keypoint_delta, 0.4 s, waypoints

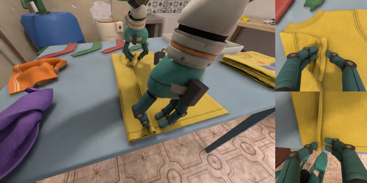R 38 202 120, -19 98 -5, 94 20 26, 20, tips 0 -19 146, 12 17 147, -12 17 146. L -12 198 456, -6 92 38, 99 10 -11, 20, tips 0 20 146, 12 -18 147, -12 -18 147. Base. Head 14 43. Camera 227, 0 68 73, 100 0 0

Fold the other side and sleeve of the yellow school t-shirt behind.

R522497506524511506543500512t500496500i500506500m500505500 L537500496530493505514501507t500504500i500496500m500495500 B500500500 E501500
